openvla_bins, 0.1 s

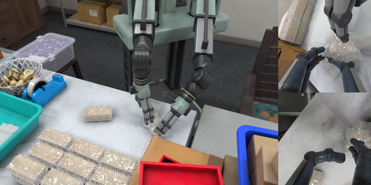R 6 66 949, -1 74 67, 45 61 -66, 29, tips 0 27 102, 12 74 145, -12 74 145. L 79 142 864, -62 78 8, 8 -3 100, 0, tips 0 8 146, 12 -7 147, -12 -5 148. Camera 692, -1 -76 -65

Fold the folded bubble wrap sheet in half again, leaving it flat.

128 128 128 128 128 128 31 128 128 127 128 128 128 128 128 128 128 128 128 128 128 128 0 128 128 128 128 128 128 128 128 128
